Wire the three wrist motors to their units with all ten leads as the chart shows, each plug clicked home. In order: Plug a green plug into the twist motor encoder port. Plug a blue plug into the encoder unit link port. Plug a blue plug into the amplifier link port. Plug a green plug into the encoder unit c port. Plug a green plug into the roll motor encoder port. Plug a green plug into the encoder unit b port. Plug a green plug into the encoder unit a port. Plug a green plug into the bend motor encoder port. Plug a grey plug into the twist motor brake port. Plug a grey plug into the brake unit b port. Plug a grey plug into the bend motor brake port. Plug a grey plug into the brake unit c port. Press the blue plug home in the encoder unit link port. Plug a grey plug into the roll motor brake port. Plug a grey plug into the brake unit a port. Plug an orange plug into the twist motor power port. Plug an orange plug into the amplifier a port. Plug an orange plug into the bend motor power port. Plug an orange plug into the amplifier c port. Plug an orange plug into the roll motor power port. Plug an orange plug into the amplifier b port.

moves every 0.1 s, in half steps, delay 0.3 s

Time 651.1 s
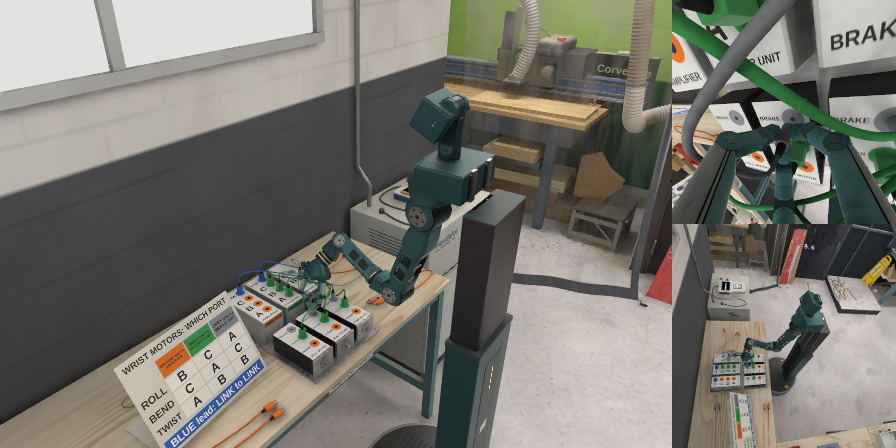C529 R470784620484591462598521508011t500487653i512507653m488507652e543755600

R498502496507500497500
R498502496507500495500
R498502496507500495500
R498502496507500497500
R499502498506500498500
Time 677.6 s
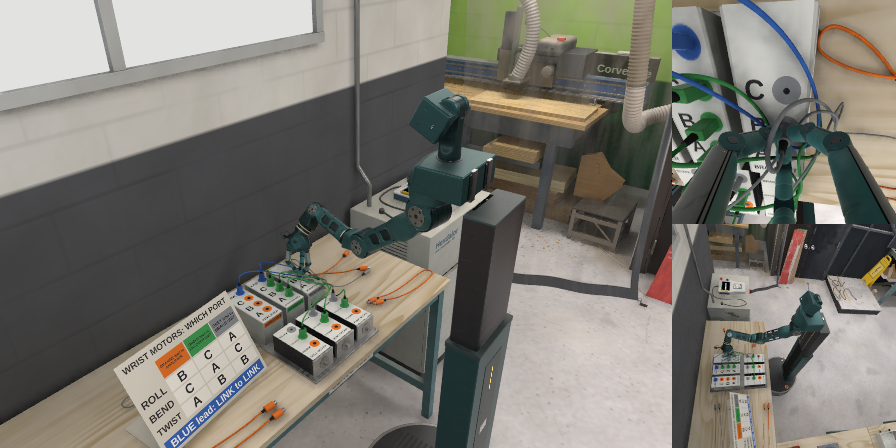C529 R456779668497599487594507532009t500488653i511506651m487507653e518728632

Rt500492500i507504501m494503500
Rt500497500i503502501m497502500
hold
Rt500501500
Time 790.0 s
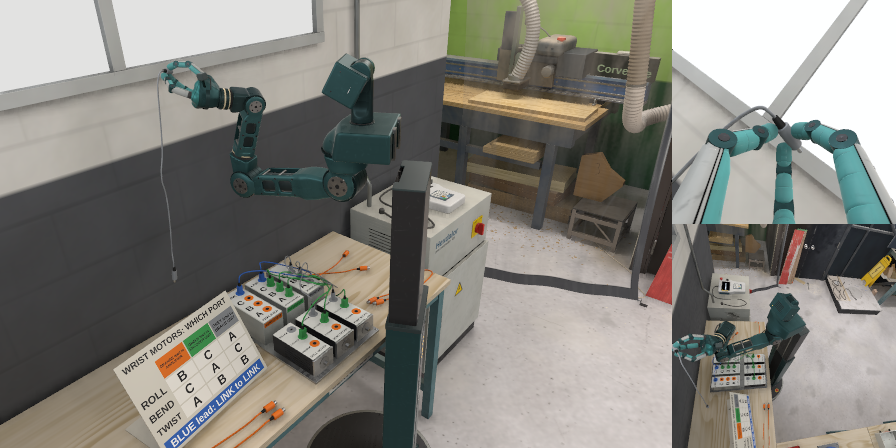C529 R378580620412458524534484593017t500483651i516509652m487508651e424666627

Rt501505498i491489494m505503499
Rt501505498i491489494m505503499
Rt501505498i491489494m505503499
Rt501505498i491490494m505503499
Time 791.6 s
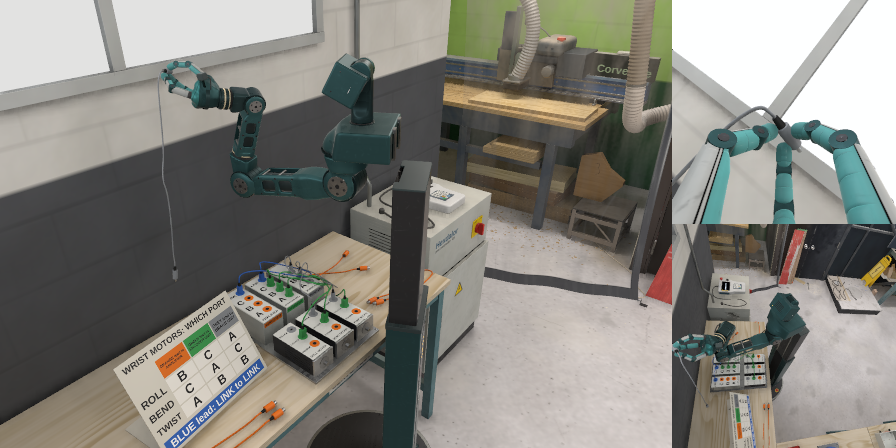C529 R378580620412458524534484593017t500483651i516509652m487508651e424666627

Rt501506498i491489494m504503499
Rt501506497i491489494m504503499
Rt501505497i491489494m504503499
Rt501505497i491489494m504503499
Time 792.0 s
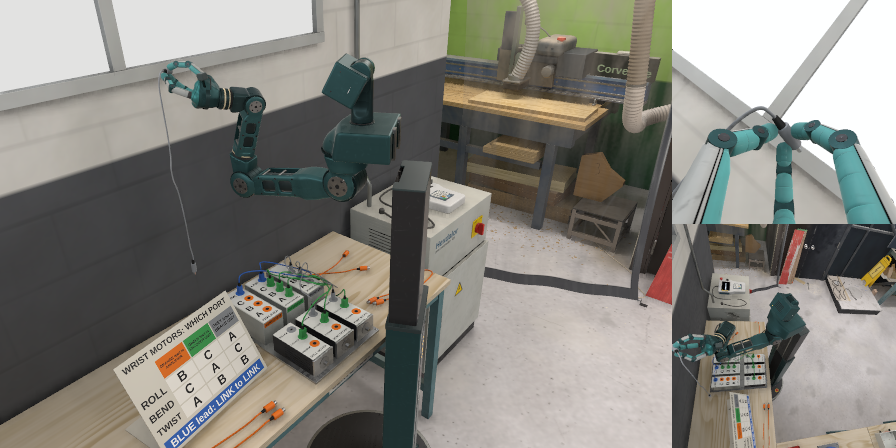C529 R378580620412458524534484593017t500483651i515509652m487508651e424666627

Rt501505498i491489494m504503499
R506500508500502500500i491489494m504503499
R512500519499504498500t501506498i491489494m504503499
R522500532500508500500i491489494m504503500
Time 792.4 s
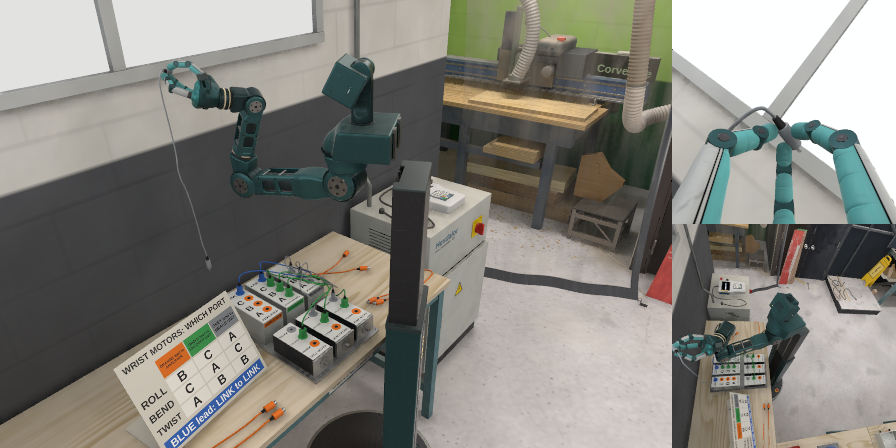C529 R378580620412458524534484593016t500483651i515509652m487508651e424666627

R532500545498512501500i491489494m504503500
R539500551498514501500t501505497i491489494m504503499
R539498553500516500500t501505497i491489494m504503499
R539498551500516500500i491489494m504503499
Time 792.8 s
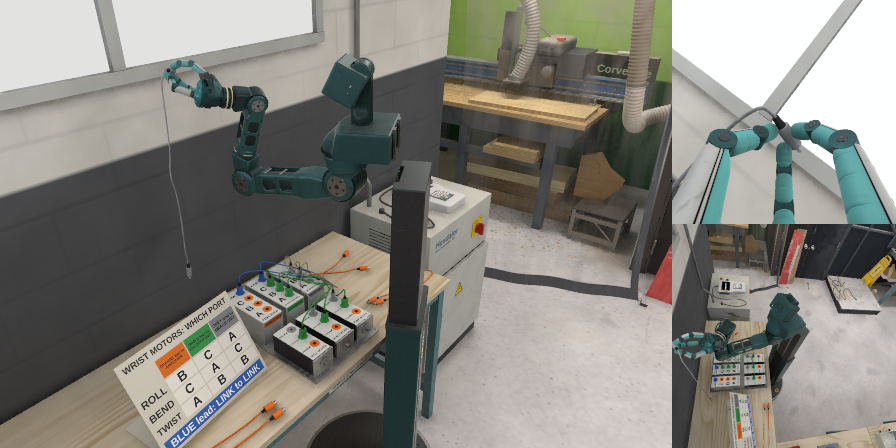C529 R381580624413459527536483592016t500483651i515509652m487508651e425666631

R537500547500516500500t501506498i491489494m504503499
R539502547500516500500i491489494m504503499
R539502547500516500500t501505498i491489494m504503499
R539502547500516500500t501505497i490489493m504503499
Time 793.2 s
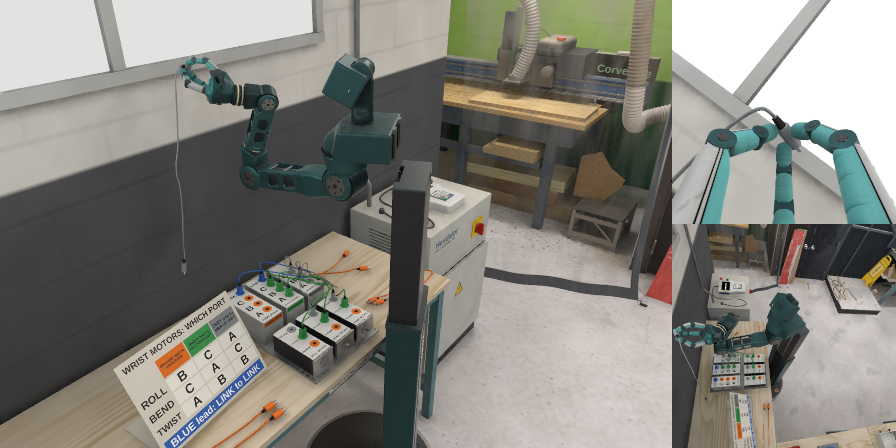C529 R389580635417459537546484587016t500483651i515509651m487508651e430665639

R538502549500516500500t501505497i490489493m504503499
R538502549500516500500i491489493m504503499
R540502549500516500500i492490494m504503499
R541504546500516500500i492490495m504503499
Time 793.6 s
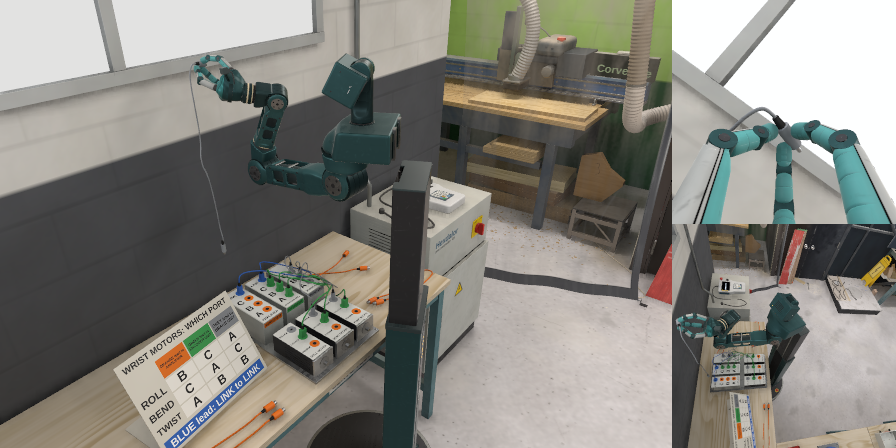C529 R397581645421459546556484581016t500483651i515509651m487508651e436664647

R543506545500516500500i492490495m504503499
R544506544498516501500t501505498i491489494m504503499
R546504544498516501500t501505498i491489494m504503499
R546504544500516500500t501505498i491489494m504503499
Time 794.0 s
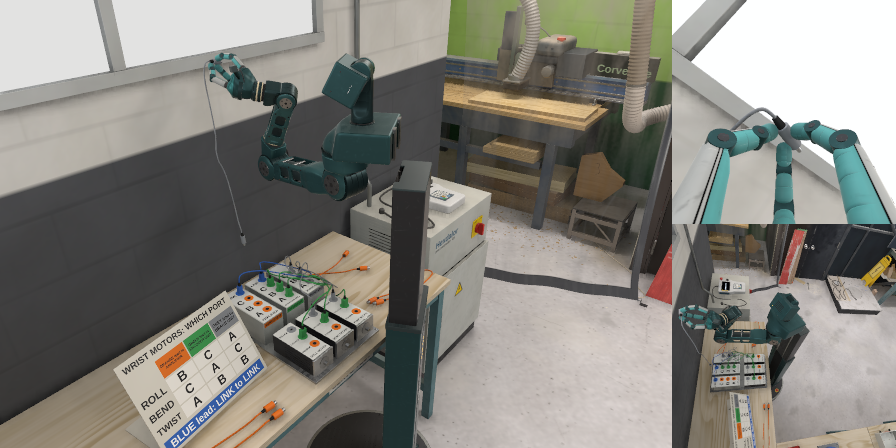C529 R405582656427458555565484574016t500483651i515509651m487508651e443664655

R546504544500516500500i491489494m504503499
R547504545500516500500i491489494m504503499
R548502543500516500500i491489494m504503499
R547500541500516500500i491489494m504503500
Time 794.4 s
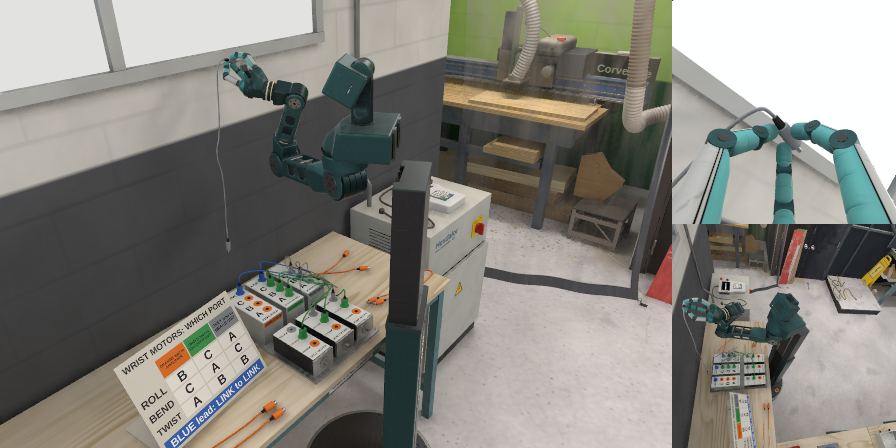C529 R415583666434459563573484566016t500483651i515509651m487508650e452665662

R548500538500516500500t501506498i491489494m504503500
R548500538500516500500t501506498i491489494m504503499
R550502538500516500500t501505498i491489494m504503499
R550502538500516500500t501505497i491489494m504503499
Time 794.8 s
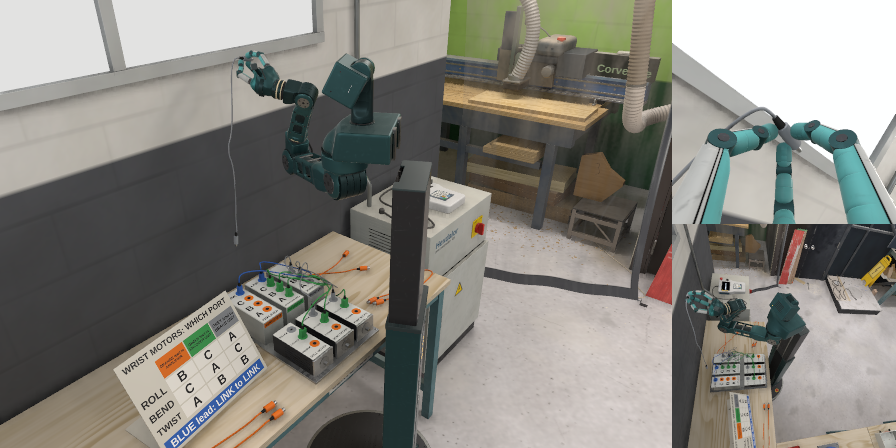C529 R425583675442459570580484557016t500483651i515509651m487508651e461665668

R550502538500518500500t501505497i491489494m504503499
R550502538500518500500i491489494m504503499
R550504538500516500500t501505498i491489494m504503499
R551506535500516500500t501505498i491489494m504503499
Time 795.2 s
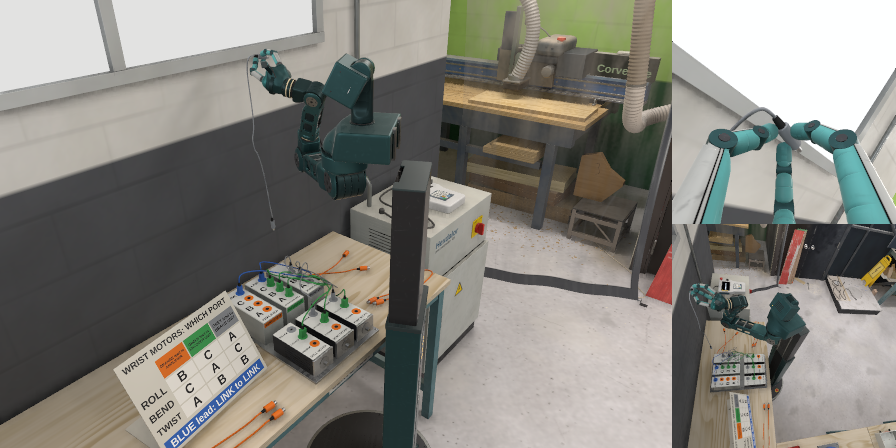C529 R436584684450459576586484548016t500483651i515509651m487508651e471665672

R553504534500516500500t501505498i491489494m504503499
R552502532498516501500t501506498i491489494m504503499
R551504533498516501500t501506498i491489494m504503499
R551504533500516500500i491489494m504503499
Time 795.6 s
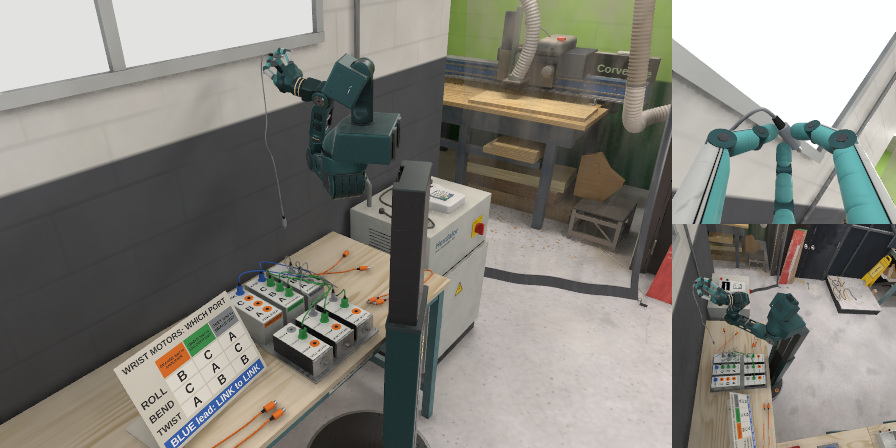C529 R447585692460459582591483537016t500483651i515509651m487508651e481667675

R551504533500516500500t501505497i492489494m504503499
R552504532500516500500t501505497i491489494m504503499
R554502532501516502500t501505497i491489494m504503499
R556502531501516502500t501505498i491489494m504503499
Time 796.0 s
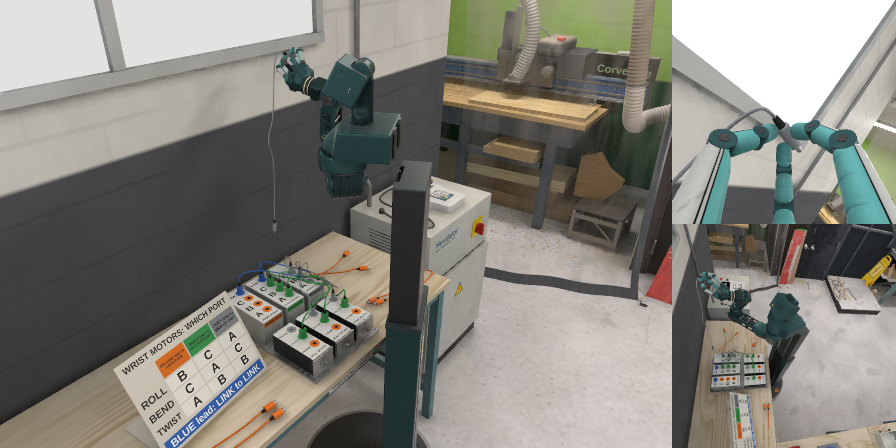C529 R458585699469459586595484526016t500484651i515509651m487508651e490668676

R555504527500516500500t501505498i491489494m504503499
R554506525500516500500t501505498i491489494m504503499
R556504525500516500500i491489494m504503499
R558504524500516500500i491489494m504503499
